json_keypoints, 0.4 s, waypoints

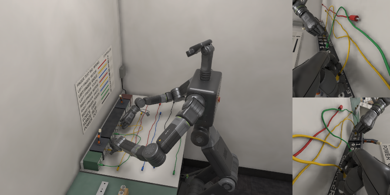R 554 5 31, 61 7 -79, -12 99 -1, 6, tips 17 32 107, 18 62 108, 7 43 73, -10 41 62, -21 39 58. L 520 274 28, 61 12 -79, -12 99 5, 6, tips 18 -32 106, 18 -62 108, 6 -43 72, -10 -41 62, -22 -40 57. Base. Camera -180 1482 1296, 29 -80 -53, -94 -34 -1
{"right": {"points": [479.9, -3.4, 124.8, 555.2, -7.7, 30.6, 552.0, 18.1, 30.5], "thumb": [17.4, 31.9, 106.7], "index": [17.7, 62.5, 108.0], "middle": [6.6, 43.2, 73.0], "ring": [-9.7, 40.5, 62.3], "little": [-21.1, 38.9, 58.1]}, "left": {"points": [447.1, 259.7, 122.9, 518.2, 286.4, 29.1, 521.3, 261.0, 27.7], "thumb": [17.7, -32.0, 106.3], "index": [17.8, -62.2, 108.0], "middle": [6.3, -43.1, 72.2], "ring": [-9.8, -41.3, 62.4], "little": [-22.0, -39.9, 56.6]}, "base": [0.0, 0.0, 0.000]}

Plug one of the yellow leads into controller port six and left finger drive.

{"right": {"points": [479.9, -3.7, 124.8, 555.1, -4.8, 30.8, 552.6, 15.1, 30.7], "thumb": [17.3, 36.9, 106.7], "index": [18.7, 57.5, 108.0], "middle": [6.6, 43.1, 73.8], "ring": [-9.7, 40.5, 65.5], "little": [-20.8, 39.0, 58.5]}, "left": {"points": [448.5, 260.1, 125.8, 520.3, 283.4, 32.0, 522.5, 263.5, 30.9], "thumb": [17.6, -37.0, 106.3], "index": [18.8, -57.2, 108.0], "middle": [6.3, -43.1, 74.2], "ring": [-9.8, -40.8, 65.5], "little": [-20.9, -39.4, 59.2]}}
